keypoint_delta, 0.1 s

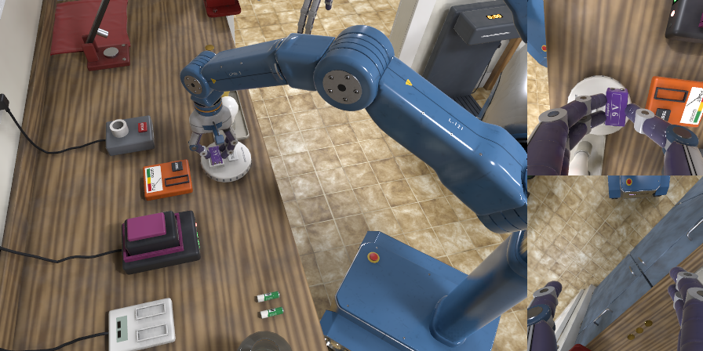R 153 646 1016, 0 100 0, -53 0 -85, 126, tips 0 -75 146, 12 74 147, -12 74 147. L -113 753 616, 1 100 -2, -96 0 -29, 21, tips 0 20 145, 12 -17 147, -12 -18 146. Camera 1760, 0 81 59, 100 -1 0

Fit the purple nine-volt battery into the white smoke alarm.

R500501500500500500500499500 L494514534517500504489500493t500488495i500511496m500511496
